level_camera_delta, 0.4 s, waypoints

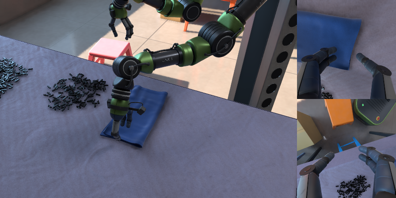R -111 685 1357, 13 99 -9, 81 -16 -56, 60, tips 0 -39 146, 12 38 146, -12 38 147. L -73 755 773, 2 100 8, -31 8 -95, 48, tips 0 33 145, 12 -32 147, -12 -32 147. Camera 1536, 2 62 78, 100 -3 0

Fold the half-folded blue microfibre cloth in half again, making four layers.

R500500499500500500501t500500500i500500500m500500500 L498525501499499500499t500500500i500500500m500500500
